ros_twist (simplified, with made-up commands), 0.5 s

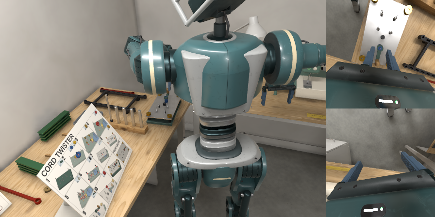R 273 -332 166, 0 0 -100, 0 100 0, 110. L 537 179 136, -27 7 -96, 24 97 0, 32. Base. Camera -781 176 869, 84 2 -55, -3 -100 -7

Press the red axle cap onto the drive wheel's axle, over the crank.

right_twist: {linear: {x: 0.000, y: 0.000, z: 0.000}, angular: {x: 0.00, y: 0.00, z: 0.00}}
right_gripper: {position: 0.110}
left_twist: {linear: {x: 0.002, y: 0.012, z: -0.001}, angular: {x: -0.01, y: -0.01, z: -0.03}}
left_gripper: {position: 0.027}
cmd_vel: {linear: {x: 0.000, y: 0.000}, angular: {z: 0.000}}
